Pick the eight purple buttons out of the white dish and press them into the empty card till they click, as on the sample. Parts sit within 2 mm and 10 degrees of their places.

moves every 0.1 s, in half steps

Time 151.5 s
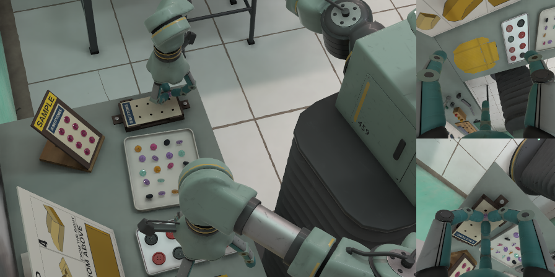C557 R489824492501600500546500411010t500487632i511506633m489507632e520761555 L509772367500600500451500587142t500582647i571459647m429459647e572718336

hold
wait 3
R503500499
R503504499499500502500
R503508499
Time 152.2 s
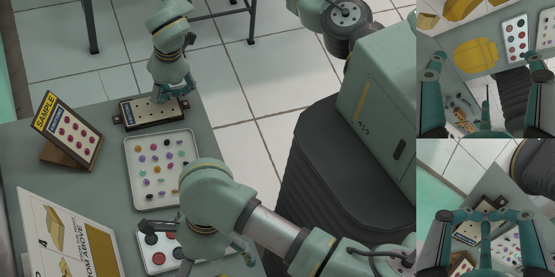C557 R489824492500600500546500411010t500487632i511507633m489507632e520761555 L509772367500600500451500587142t500582647i571459647m429459647e572718336

R503510502499502502500
R503512502
R503510499
R503508499
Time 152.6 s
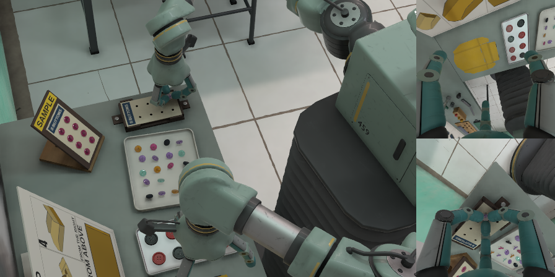C557 R489827492500600500546500411010t500487632i511507633m489507632e521761555 L509772367500600500451500587142t500582647i571459647m429459647e572718336

R501506498
R503506499
R503506499
R503506499
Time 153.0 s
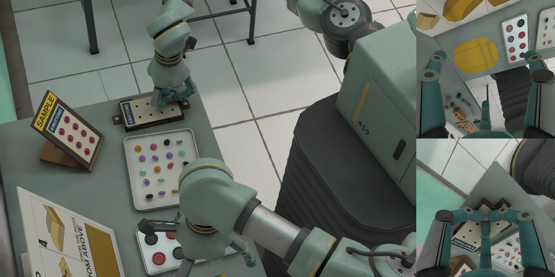C557 R489828492500600500546500411010t500487632i511507633m489507632e521762555 L509772367500600500451500587142t500582647i571459647m429459647e572718336

R503504499
R503504499
R501504498i497498498m503497497
R503498499m504497497
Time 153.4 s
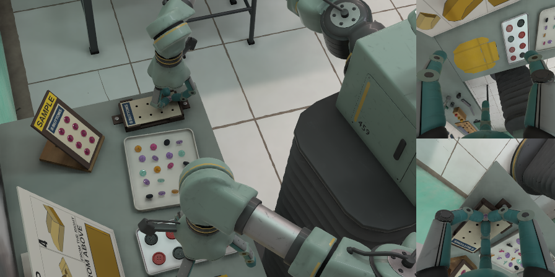C557 R489829492500600500546500411010t500487632i511506632m489506632e521762555 L509772367500600500451500587142t500582647i571459647m429459647e572718336

Ri496498498
hold
Rt500503498
hold
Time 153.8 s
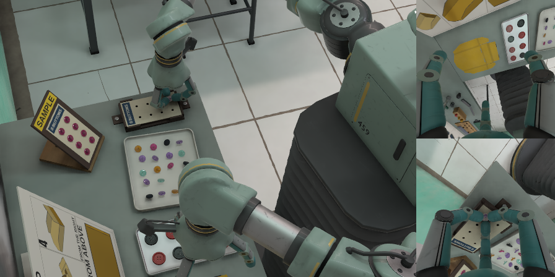C557 R489828492500600500546500411010t500487632i511506632m489506632e521762555 L509773367500600500451500587142t500582647i571459647m429459647e572718336

hold
Rt500502499i497498498m503498498
R501496498t500501499i499499499m501499499
Rt500499500i501500500m499500500
Rt500498500i502501500m498501500
Rt500497500i503502500m497502500
R503496499t500497500
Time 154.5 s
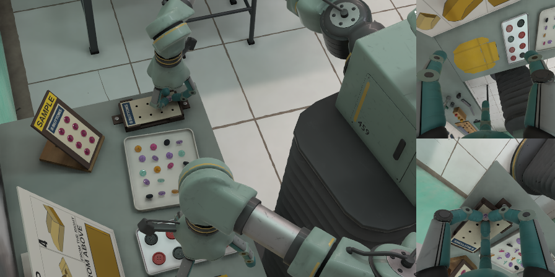C557 R489828492500600500546500411013t500485632i513507632m487507632e520762555 L509772367500600500451500587142t500582647i571459647m429459647e572718336

hold
hold
hold
R501490498
R502480494500498500500
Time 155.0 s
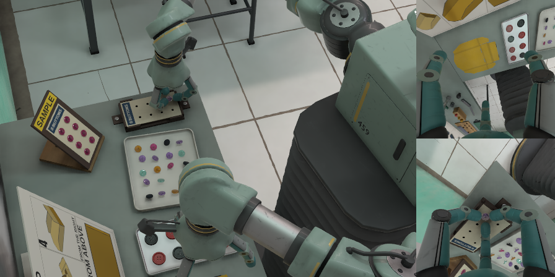C557 R489828492500600500546500411017t500483632i514508632m486508632e520762555 L509772367500600500451500587142t500582647i571459647m429459647e572718336

R499466480
R498458464500496500500t500503500i497499500m502499500
R493456439500496500500t500505500i496498500m504498500
R491458418500494500500i496498500
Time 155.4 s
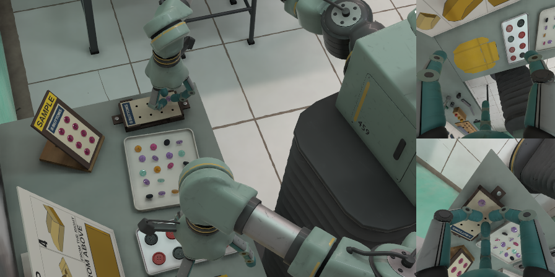C557 R489823487500600500547500412013t500486632i513507632m487507632e517762552 L509772367500600500451500587142t500582647i571459647m429459647e572718336

R487464399500494500500t500504500i496498500m504498500
R486472390500494500500t500504500i496498500m504498500
R486482386502494501500t500504500i496498500m504498500
R488490387502494501500t500504500i496497500m504498500
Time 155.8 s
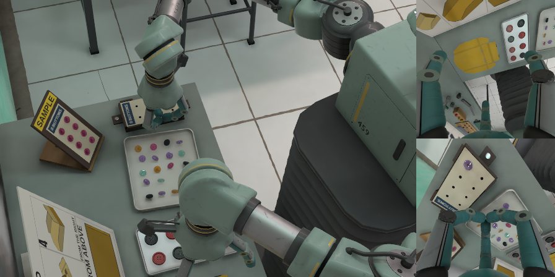C557 R486818468500600500551500414002t500491632i508505633m492505632e505764538 L508773367500600500451500587142t500582647i571459647m429459647e572718336

R490498398t500504500i496497500m504498500
R490504416500496500500t500504500i496497500m504497500
R494510438500496500500t500502499i496498498m503498498
R496514456t500505497i494496495m506496496
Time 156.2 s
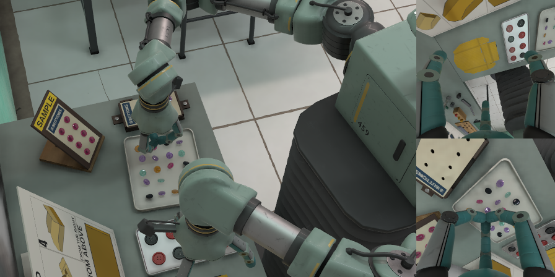C557 R484819455500600500553500415000t500493634i507504634m493504634e498766524 L509773367500600500451500587142t500582647i571459647m429459647e572718336

R499514473i493496495m506496495
R501512484499498502500
R501508491
R502504497
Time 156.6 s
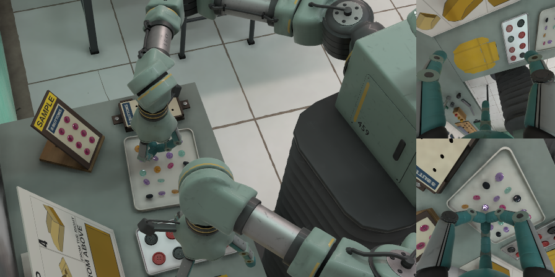C557 R483822452500600500553500415000t500493633i506504634m493504634e497768521 L509772367500600500451500587142t500582647i571459647m429459647e572718336

hold
hold
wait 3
R501504498
R501512498
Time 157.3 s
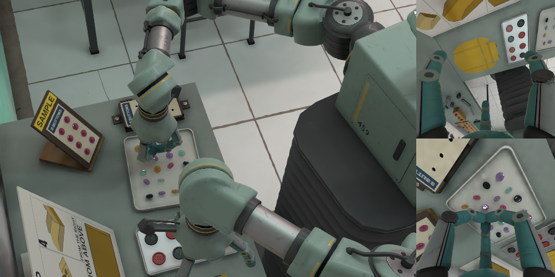C557 R483822452500600500554500416000t500493633i506504634m493504634e497768521 L509772367500600500451500587142t500582647i571459647m429459647e572718336

R499526497
R499536497501500498500
R499536497
R499528497
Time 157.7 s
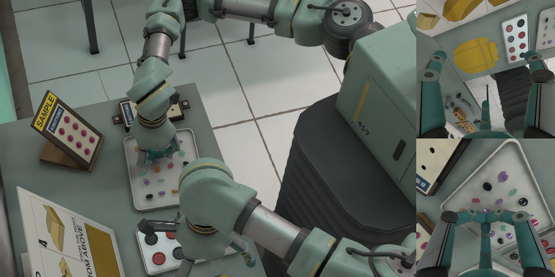C557 R483828452500600500554500416000t500493633i506504634m493504634e497771520 L509772367500600500451500587142t500582647i571459647m429459647e572718336

R501518498
R503508499
Ri494497496
Ri494497495
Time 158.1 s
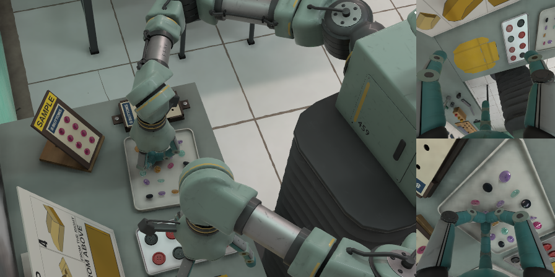C557 R483830451500600500554500416000t500493633i506503634m493504634e497772520 L509772367500600500451500587142t500582647i571459647m429459647e572718336

R503496499
R503492499
R503490499t500501498i497499497m503498497
Rt500494499i504503498m496502498
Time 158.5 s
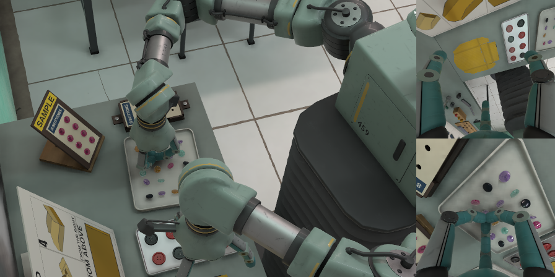C557 R483829451500600500554500416000t500493633i506504634m493504633e497772520 L508773367500600500451500587142t500582647i571459647m429459647e572718336

R503498499t500489500i509505499m492505499
R503506499m492505500
R503508499
R503506499
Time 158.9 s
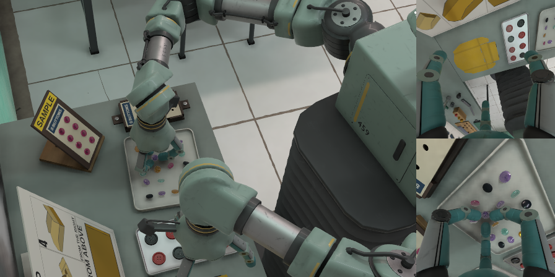C557 R483830451500600500554500416018t500483633i515508633m485509633e497772520 L509772367500600500451500587142t500582647i571459647m429459647e572718336

Ri501501500
Rm499500500
R503498499
Rt500506500i496498500m504497500
hold
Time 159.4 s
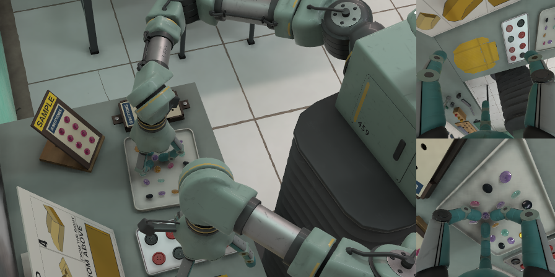C557 R483831451500600500554500416016t500485633i514508633m486508633e497773520 L509772367500600500451500587142t500582647i571459647m429459647e572718336

Rm505498500
Rt500500499i500500499m505498500
Rm505498500
Rm505497500
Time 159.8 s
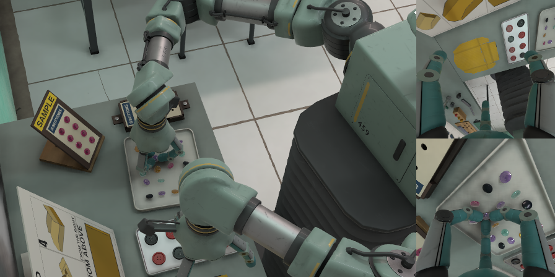C557 R483831451500600500554500416011t500486632i514508632m491505633e497773520 L509772367500600500451500587142t500582647i571459647m429459647e572718336

Ri500499500m501499499
Rt500502499i497498498m503498497
Rt500504498i495497497m504498496
Rt500502499i496498498m502499498
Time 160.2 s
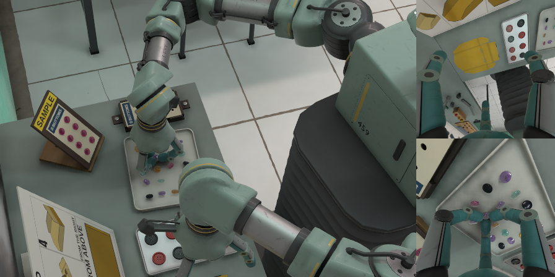C557 R483831451500600500554500416009t500487632i514508632m492505632e497773520 L509772367500600500451500587142t500582647i571459647m429459647e572718336

Ri497499499
Rt500501500i499500500m500499500
R503496499499500502500t500499500i501500500m499500500
R503494499t500497500i502501500m498501500
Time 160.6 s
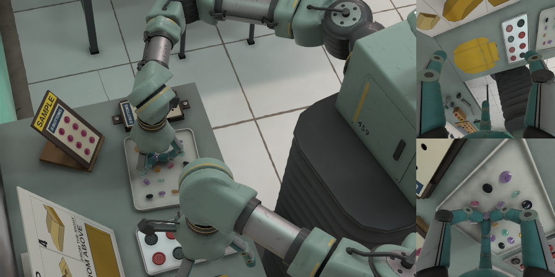C557 R483830451500600500554500416010t500486632i514508633m492505633e497773520 L509772367500600500451500587142t500582647i571459647m429459647e572718336

R503488499t500495500i504502500m497502500
R503480499t500497500i503501500m495503500
R503474499i500500499m494503500
R503474499t500499501i499500500m495503500
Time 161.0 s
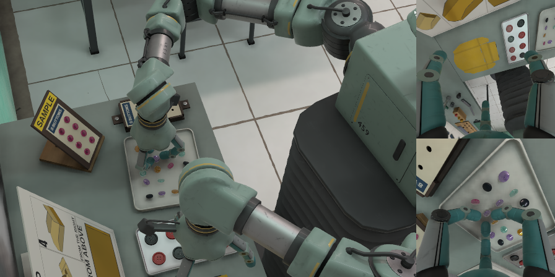C557 R483828451500600500554500416018t500483632i517509632m487508632e497772520 L509772367500600500451500587142t500582647i571459647m429459647e572718336

R502478501
hold
R503492499
hold
hold
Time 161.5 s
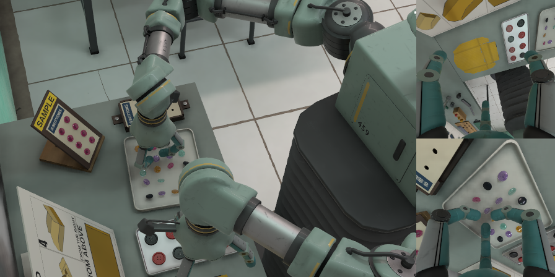C557 R483826452500600500554500416020t500482633i516509633m484509632e497770521 L509772367500600500451500587142t500582647i571459647m429459647e572718336

R503496499
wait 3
R503496502
R505496503
Rt500505500i496498500m503498500
Rt500506500i496497500m504497500
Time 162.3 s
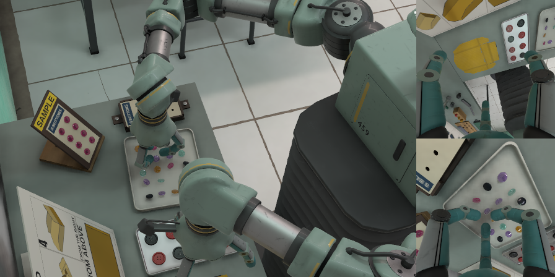C557 R483826452500600500554500416019t500483633i515509633m485509632e497770521 L509772367500600500451500587142t500582647i571459647m429459647e572718336

Ri496497500
R503498499t500505500i495497500m504497500
Rt500505500i495497500m504498500
Ri495498500m504498500
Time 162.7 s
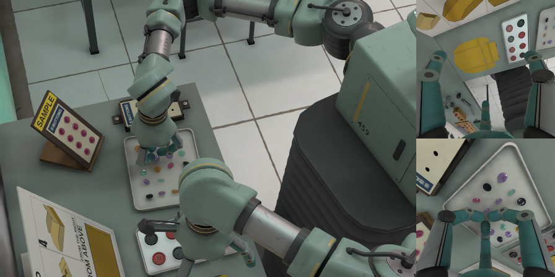C557 R483826452500600500554500416006t500490633i510506633m489506633e497770521 L509772367500600500451500587142t500582647i571459647m429459647e572718336

Rt500505500i495497500m505498500
Rt500505500i495497500m505498500
R503498499m505497500
R503504499t500503498i496498497m503498498
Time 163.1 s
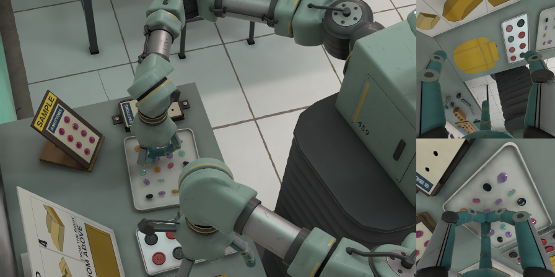C557 R483826452500600500554500416000t500493634i507504634m493505634e497770521 L509772367500600500451500587142t500582647i571459647m429459647e572718336

R503510499t500506496i493495494m506496495
R503516499
R503518499t500506496i492495494m506496495
R503514499
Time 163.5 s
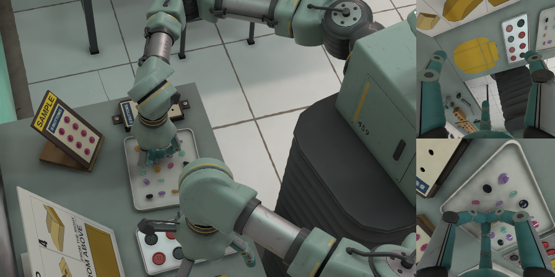C557 R483828452500600500554500416000t500494634i506504634m493504633e497772521 L509772367500600500451500587142t500582647i571459647m429459647e572718336

R503508499m506496496
R503504499
R503500499
R503496499
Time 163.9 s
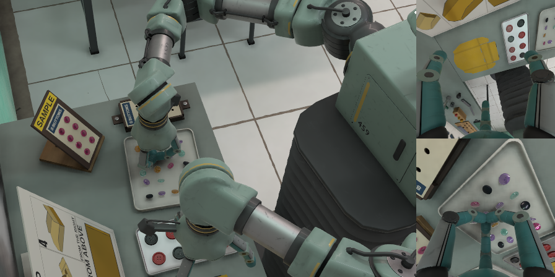C557 R483830452500600500554500416000t500494633i506504634m494504633e497772521 L509772367500600500451500587142t500582647i571459647m429459647e572718336

R503492499
R503490499t500501497i497498496m502498497
R503490499t500494499i504502498m496502499
Rt500488500i509505498m491505499
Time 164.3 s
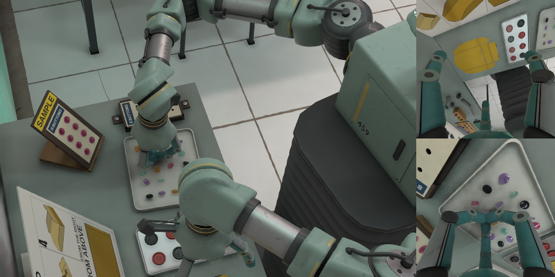C557 R483829452500600500554500416000t500492633i507504633m493504632e497772521 L508773367500600500451500587142t500582647i571459647m429459647e572718336

Ri509505500
Rt500493500
hold
hold
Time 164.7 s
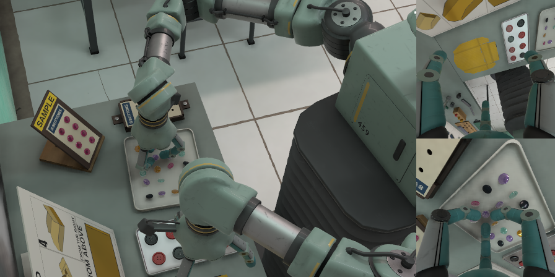C557 R483829452500600500554500416020t500482632i515509633m485509632e497772521 L509772367500600500451500587142t500582647i571459647m429459647e572718336

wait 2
R503500499
R503504499501500498500
R502508501
R503508499
hold
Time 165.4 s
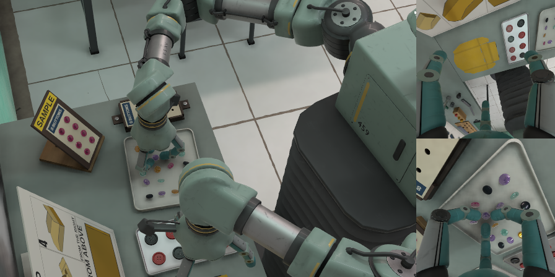C557 R483830452501600500554500416020t500482632i515509633m485509632e497772521 L509772367500600500451500587142t500582647i571459647m429459647e572718336

R503502499
hold
Rt500506500i496497500m504498500
hold
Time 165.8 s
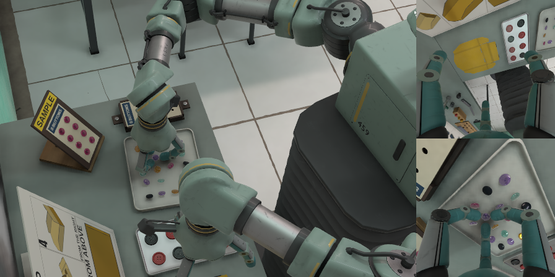C557 R483831452501600500554500416019t500483633i515509633m485509632e497773521 L509772367500600500451500587142t500582647i571459647m429459647e572718336

Ri495497500
Rt500504500i495497499m504498500
Rt500499500i499500499m500499500
Rt500501498i497498497m502498498
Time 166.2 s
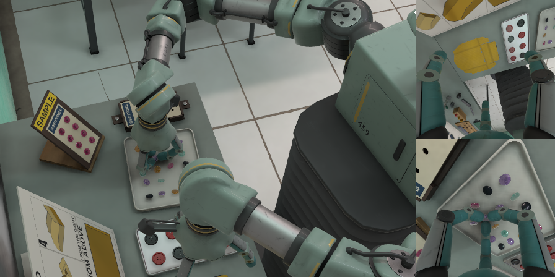C557 R483830452501600500554500416010t500488633i511506633m488507633e497773521 L509772367500600500451500587142t500582647i571459647m429459647e572718336

Rt500503497i496498496m504497496
Rt500503498i496498497m504498497
hold
hold
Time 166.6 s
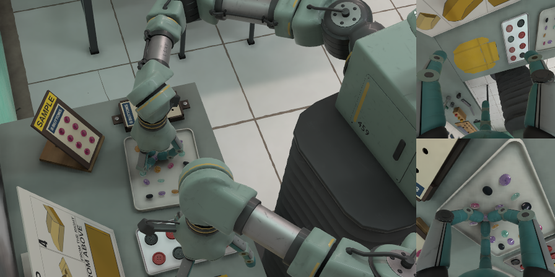C557 R483831452501600500554500416010t500487632i511506632m488507632e497773521 L509772367500600500451500587142t500582647i571459647m429459647e572718336

R503486502
R504474505
R507458517
R513448534
